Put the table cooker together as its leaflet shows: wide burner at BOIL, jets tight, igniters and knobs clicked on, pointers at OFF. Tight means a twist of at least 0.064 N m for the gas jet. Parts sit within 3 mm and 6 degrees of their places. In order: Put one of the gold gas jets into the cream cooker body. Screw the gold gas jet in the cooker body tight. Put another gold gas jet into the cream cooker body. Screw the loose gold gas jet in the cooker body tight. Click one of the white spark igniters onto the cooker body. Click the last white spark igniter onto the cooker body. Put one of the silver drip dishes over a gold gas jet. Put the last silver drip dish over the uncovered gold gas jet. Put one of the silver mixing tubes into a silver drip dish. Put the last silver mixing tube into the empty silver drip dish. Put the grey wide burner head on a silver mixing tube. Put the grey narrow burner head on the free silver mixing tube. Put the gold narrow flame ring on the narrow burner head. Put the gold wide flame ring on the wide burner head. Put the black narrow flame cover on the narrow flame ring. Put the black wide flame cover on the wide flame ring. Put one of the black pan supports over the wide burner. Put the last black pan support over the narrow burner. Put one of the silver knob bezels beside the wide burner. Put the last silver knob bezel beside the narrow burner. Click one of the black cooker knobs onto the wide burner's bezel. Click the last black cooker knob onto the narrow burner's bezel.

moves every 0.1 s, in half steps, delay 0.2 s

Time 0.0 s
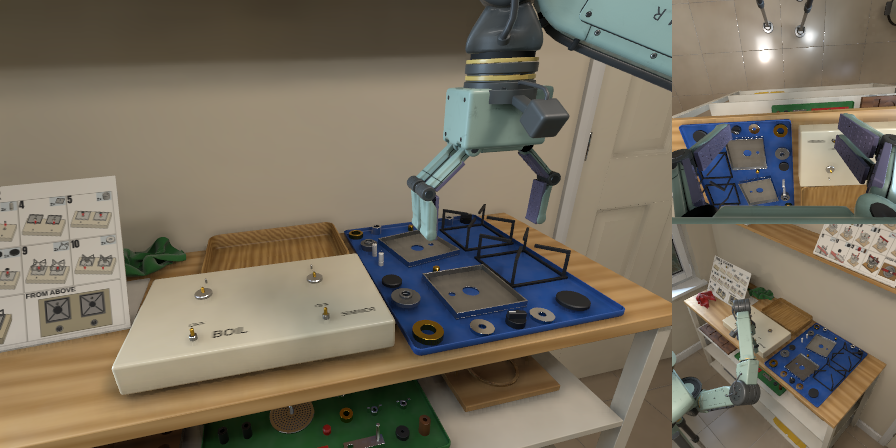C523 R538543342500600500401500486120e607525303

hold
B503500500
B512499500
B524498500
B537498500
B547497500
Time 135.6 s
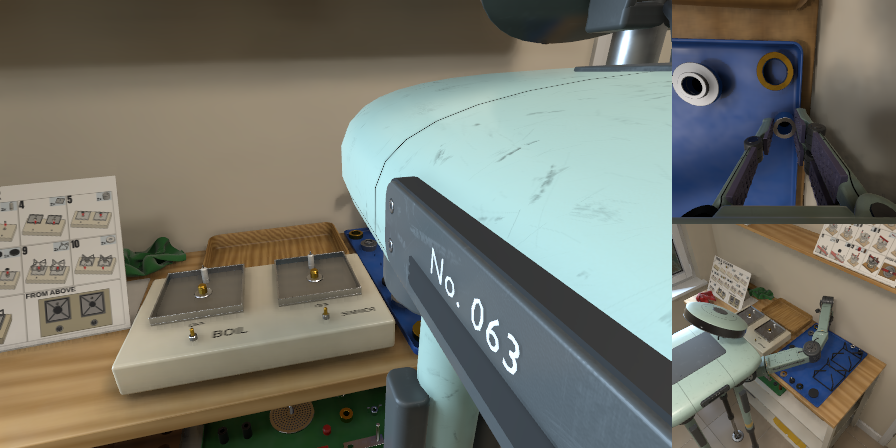C523 R526604489498600509480491598026e580562413

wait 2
R501492497
R499476496
R501450494
R499430491
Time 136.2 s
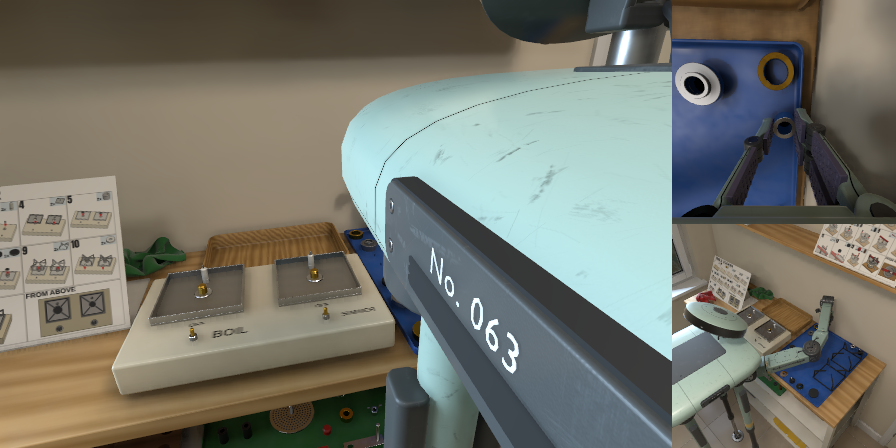C523 R526603489498600508480492598026e580562413

R486420480
R471424469497502499500
R453434452493502497500
R441448441492500498500
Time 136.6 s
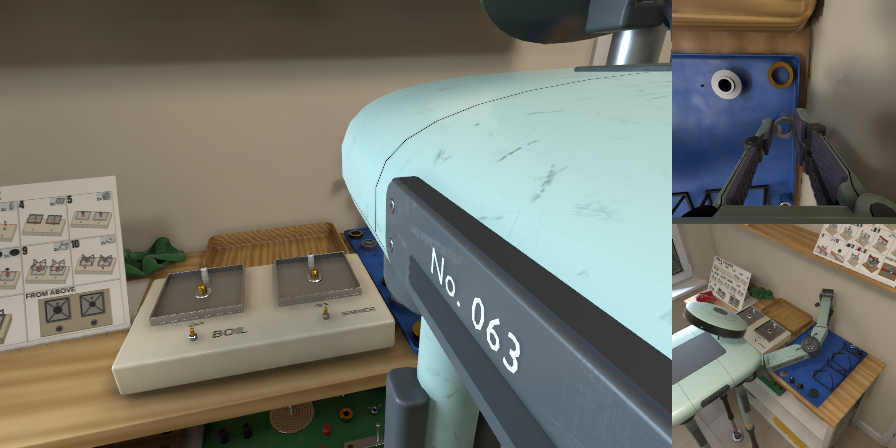C523 R525589486498600508481492598026e578555412

R433456437492500498500
R429458435492500498500
R429466435492500498500
R429478432
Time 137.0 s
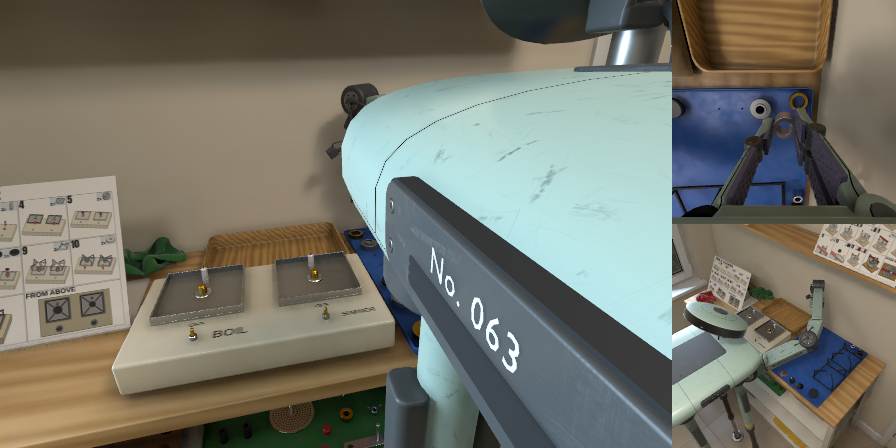C523 R512577474500600503481497598026e573548412

R430488429
R427496424
R425500422e475500505
R425500422e468500507
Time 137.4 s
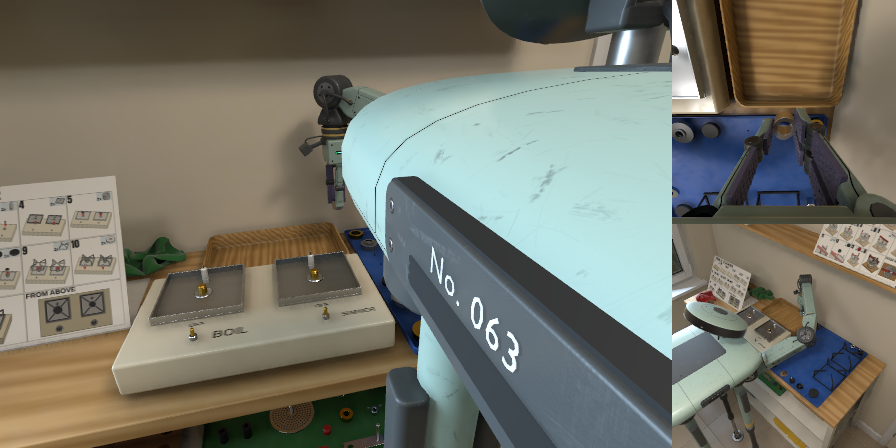C523 R497573459500600501481499598026e568544412

R427498424
R428498426
R428500423
R429500425
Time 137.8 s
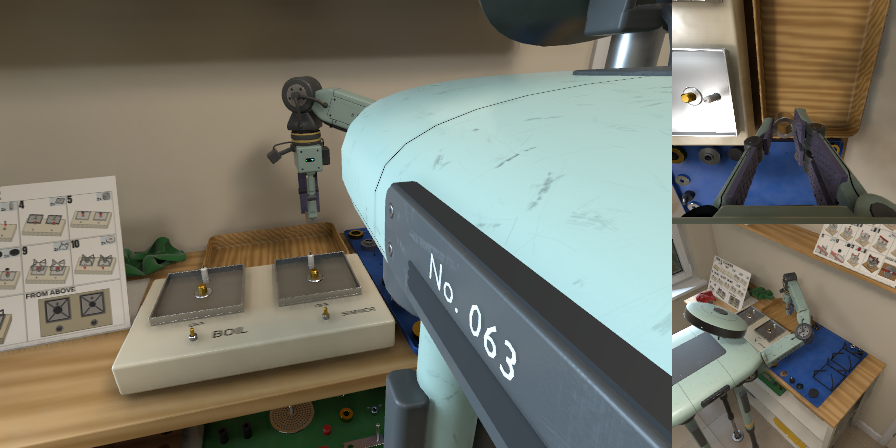C523 R482573443500600501481499598026e562543413

R431500426
R429500425
R429500425
R428500423
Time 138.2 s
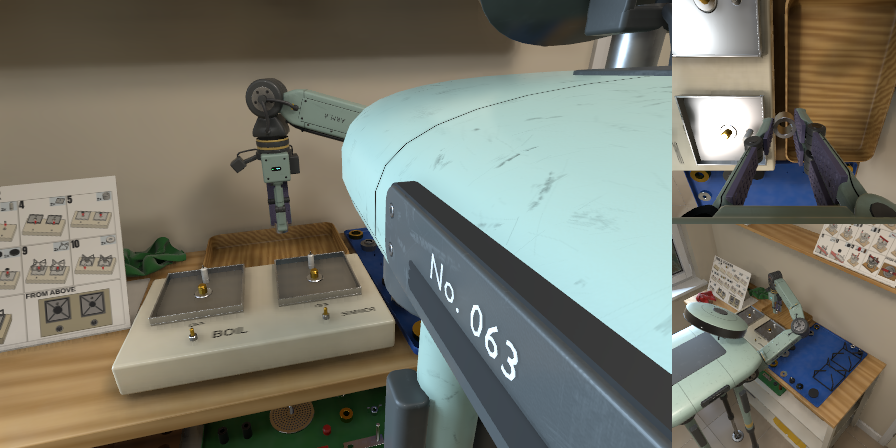C523 R466573427500600501481499598026e552541413

R431500426
R428500423498500501500
R428500423
R431504426
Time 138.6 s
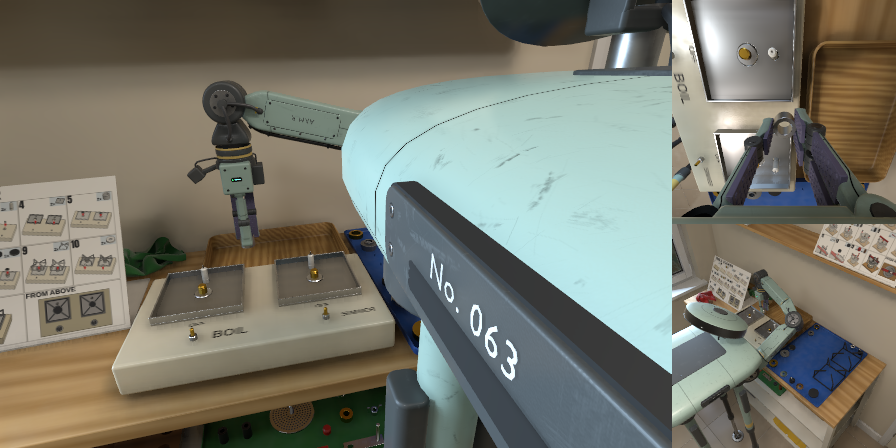C523 R451573411500600501481500598026e540538412

R440514440
R452526455
R468532474
R479528487
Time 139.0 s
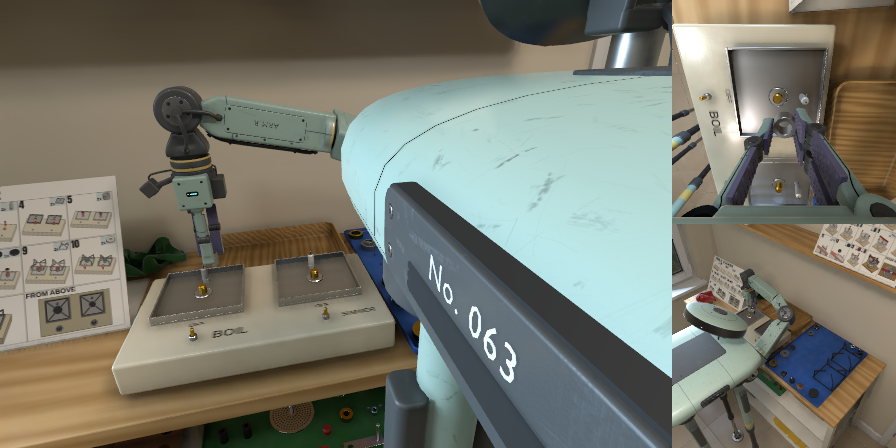C523 R438575396501600500481500598026e525536409

R491516497
hold
hold
hold
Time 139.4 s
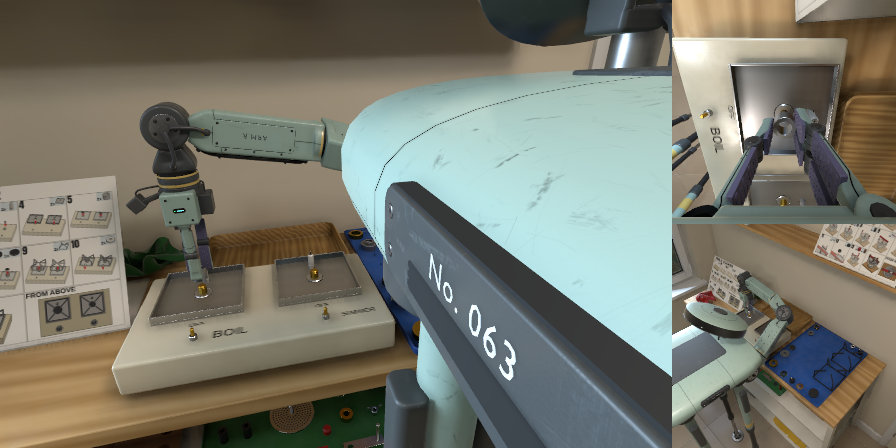C523 R434580394500600500481500598026e521538409

R500506500
R502514499
R502518499
R500518500
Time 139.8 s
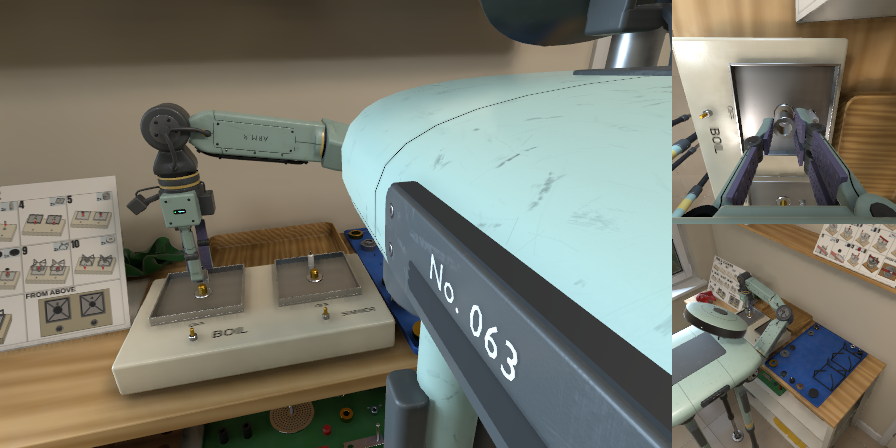C523 R434580394500600500481500598026e521539409

R500518500
R500518500
R500518500
R500516500
